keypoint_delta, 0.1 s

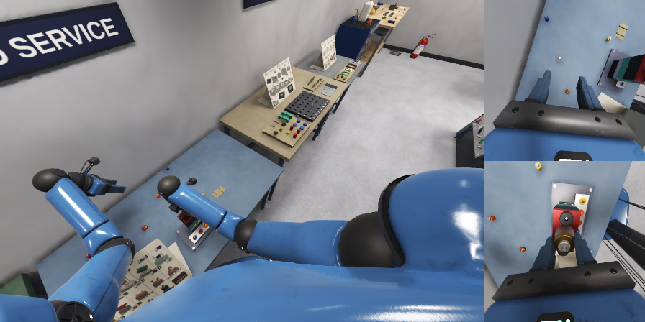R -255 725 266, -1 100 1, 92 2 -39, 38. L -559 649 340, 20 90 38, 88 0 -48, 51. Base. Camera 1745, 0 80 60, 100 0 0

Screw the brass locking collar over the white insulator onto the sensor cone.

R502499500519501519480501481 L501500500 B500500500
